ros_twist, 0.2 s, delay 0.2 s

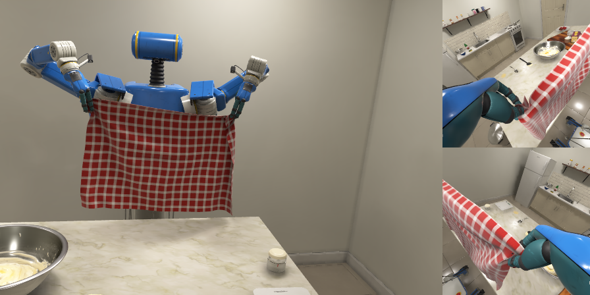R 343 -259 453, -25 26 -93, 94 28 -17, 0, tips 15 43 125, 22 50 126, 2 48 124. L 342 288 453, -24 -25 -94, -94 28 17, 0, tips 18 -48 122, 21 -61 124, 4 -46 125. Base. Camera 1777 -112 672, -94 24 -23, 22 97 8

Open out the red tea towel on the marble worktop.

right_twist: {linear: {x: 0.000, y: 0.000, z: 0.000}, angular: {x: 0.00, y: 0.00, z: 0.00}}
right_gripper: {position: 0.000}
right_thumb: {thumb_x: 0.000, thumb_y: 0.000, thumb_z: 0.000}
right_index: {index_x: 0.000, index_y: 0.000, index_z: 0.000}
right_middle: {middle_x: 0.000, middle_y: 0.000, middle_z: 0.000}
left_twist: {linear: {x: 0.000, y: 0.000, z: 0.000}, angular: {x: 0.00, y: 0.00, z: 0.00}}
left_gripper: {position: 0.000}
left_thumb: {thumb_x: 0.000, thumb_y: 0.000, thumb_z: 0.000}
left_index: {index_x: 0.000, index_y: 0.000, index_z: 0.000}
left_middle: {middle_x: 0.000, middle_y: 0.000, middle_z: 0.000}
cmd_vel: {linear: {x: 0.000, y: 0.000}, angular: {z: 0.00}}
